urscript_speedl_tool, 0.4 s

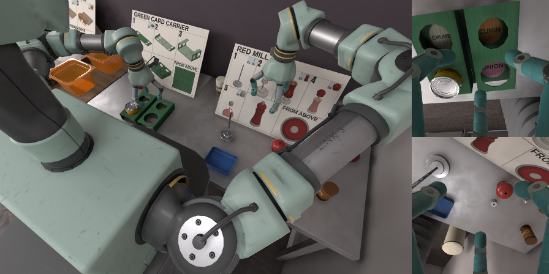R 212 463 501, 0 100 0, 86 0 -50, 90, tips 0 -53 147, 46 26 147, -46 26 147. L -235 574 629, 5 100 5, 100 -5 -7, 68, tips 0 42 147, 36 -21 146, -37 -21 147. Base. Camera 682, 0 81 59, 100 0 0

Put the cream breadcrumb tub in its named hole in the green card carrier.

speedl(in_tool([-0.001, 0.000, -0.001, 0.00, 0.00, 0.00]), a=5) # right
rq_move(94) # right
set_thumb([0.000, 0.000, 0.000]) # right
set_index([0.000, 0.000, 0.000]) # right
set_middle([0.000, 0.000, 0.000]) # right
speedl(in_tool([-0.012, 0.184, 0.014, -0.16, 0.03, -2.07]), a=5) # left
rq_move(142) # left
set_thumb([0.000, -0.007, -0.001]) # left
set_index([-0.007, 0.006, -0.001]) # left
set_middle([0.008, 0.005, -0.001]) # left
set_base([0.000, 0.000, 0.000])
